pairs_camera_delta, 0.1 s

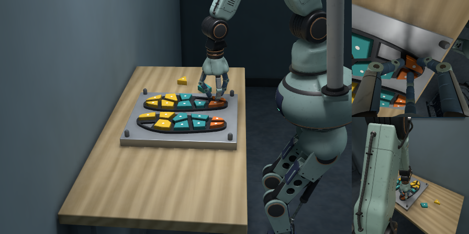R 146 -83 1669, 5 88 47, 94 12 -33, 32, tips 0 -23 146, 21 12 146, -21 12 146. Base. Camera 784, -4 -88 -47

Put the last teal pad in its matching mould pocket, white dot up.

position x=-2 y=-13 z=+6 rotation rx=+0.2 ry=+2.1 rz=+1.4 grip=+5 thumb thumb_x=+0 thumb_y=-4 thumb_z=+1 index index_x=+3 index_y=+2 index_z=+0 middle middle_x=-4 middle_y=+3 middle_z=+0 | base forward=+0 left=+0 turn_left=+0.0
